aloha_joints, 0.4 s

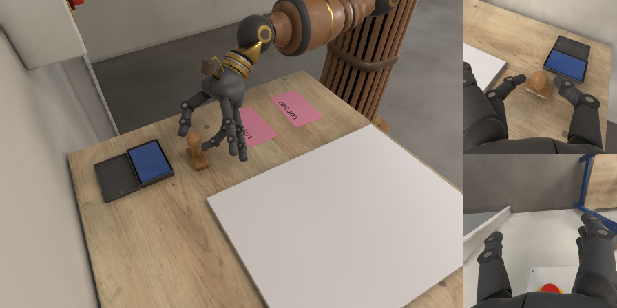R joints 53 0 61 0 -114 -90, 701 -237 1113, 0 0 -100, 0 100 0, 126, tips 0 -75 145, 23 74 147, 0 74 147, -23 74 147. L joints 19 7 75 -18 -43 120, 740 367 967, 76 31 -56, 38 -93 0, 46, tips 0 33 145, 23 -103 129, 0 -31 146, -23 -103 129. Torso joints 915. Camera 871 812 1396, -29 -62 -73, -88 46 -5
[0.339, 0.122, 1.314, -0.315, -0.759, 2.097, 0.37, 0.000, 0.033, 0.145, 0.023, -0.103, 0.129, 0.000, -0.031, 0.146, -0.023, -0.103, 0.129, 0.922, 0.000, 1.072, 0.000, -1.995, -1.571, 1.00, 0.000, -0.075, 0.145, 0.023, 0.074, 0.147, 0.000, 0.074, 0.147, -0.023, 0.074, 0.147, 0.915]

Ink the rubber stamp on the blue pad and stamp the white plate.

[0.338, 0.120, 1.310, -0.324, -0.748, 2.104, 0.37, 0.000, 0.033, 0.146, 0.023, -0.103, 0.129, 0.000, -0.032, 0.146, -0.023, -0.103, 0.129, 0.924, 0.002, 1.068, 0.001, -1.993, -1.571, 1.00, 0.000, -0.075, 0.145, 0.023, 0.074, 0.147, 0.000, 0.074, 0.147, -0.023, 0.074, 0.147, 0.915]
